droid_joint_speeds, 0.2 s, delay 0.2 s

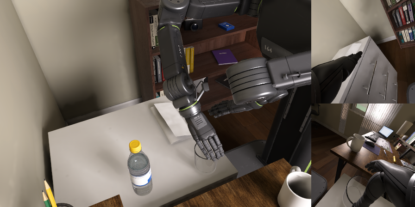R joints 97 14 -120 91 -43 35 141, 419 73 822, -26 -1 -97, 0 100 -1, 81, tips 13 -19 99, 18 98 99, 3 98 100, -11 99 97, -24 96 80. L joints 88 -11 -141 134 12 -81 130, 230 -55 731, 5 -5 -100, -74 67 -7, 25, tips 47 -87 62, 22 -121 81, 4 -129 85, -15 -122 82, -34 -103 71. Torso joints 645. Camera 726 485 1419, -25 -72 -65, -92 38 -7

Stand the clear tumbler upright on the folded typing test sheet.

[-0.12, -0.04, -0.02, -0.10, -0.02, -0.02, -0.07, 0.00, 0.000, 0.000, 0.000, 0.000, 0.000, 0.000, 0.000, 0.000, 0.000, 0.000, 0.000, 0.000, 0.000, 0.000, 0.000, 0.00, 0.00, 0.00, 0.00, 0.00, 0.00, 0.00, 0.70, 0.000, 0.000, 0.000, 0.000, 0.000, 0.000, 0.000, 0.000, 0.000, 0.000, 0.000, 0.000, 0.000, 0.000, 0.000, 0.000]
